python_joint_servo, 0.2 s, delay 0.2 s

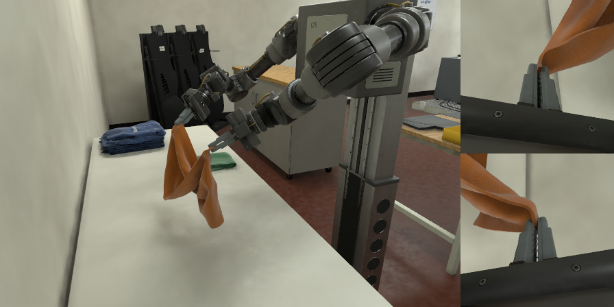R joints 36 37 -41 118 -42 -51 -12, 590 -151 1137, 76 39 -53, 47 24 85, 4. L joints 86 34 -126 128 10 -73 -3, 544 125 1138, 83 -25 -50, -39 38 -84, 3. Torso joints 941. Base. Camera 763 939 1446, -29 -89 -36, -95 32 -2
right.servo_j([0.623, 0.638, -0.721, 2.057, -0.735, -0.887, -0.210])
right.gripper.move(0.004)
left.servo_j([1.501, 0.594, -2.208, 2.225, 0.183, -1.267, -0.060])
left.gripper.move(0.003)
torso.move(0.941)
base.move(0.000, 0.000, 0.000)

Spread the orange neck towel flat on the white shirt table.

right.servo_j([0.625, 0.634, -0.722, 2.057, -0.738, -0.892, -0.206])
left.servo_j([1.503, 0.595, -2.214, 2.227, 0.201, -1.266, -0.075])
left.gripper.move(0.000)
base.move(0.001, 0.000, 0.001)
